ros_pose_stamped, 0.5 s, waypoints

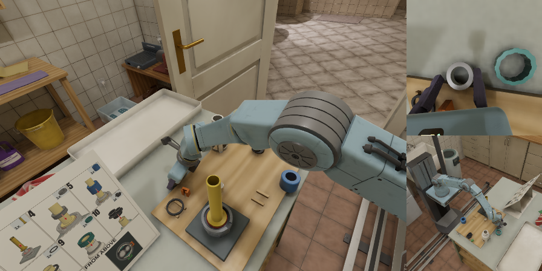R 794 31 21, 40 18 -90, 26 -96 -8, 60. Camera 411 306 603, 50 -54 -68, -79 -61 -9
pose: {position: {x: 0.7944, y: 0.0313, z: 0.0209}, orientation: {x: -0.967, y: -0.118, z: -0.214, w: 0.068}}
gripper: {position: 0.0598}

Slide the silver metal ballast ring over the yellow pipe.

pose: {position: {x: 0.7946, y: 0.0336, z: 0.0199}, orientation: {x: -0.967, y: -0.120, z: -0.214, w: 0.067}}
gripper: {position: 0.0198}
